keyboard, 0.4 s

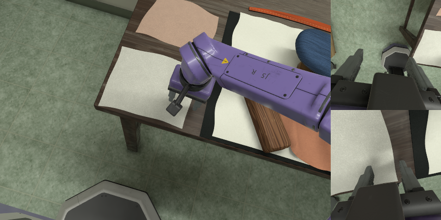R 108 607 258, 0 100 0, 94 0 -35, 57. L -254 403 444, 0 100 0, 96 0 -27, 94. Camera 646, 9 93 35, 100 -9 0

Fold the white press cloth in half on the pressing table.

R> f10
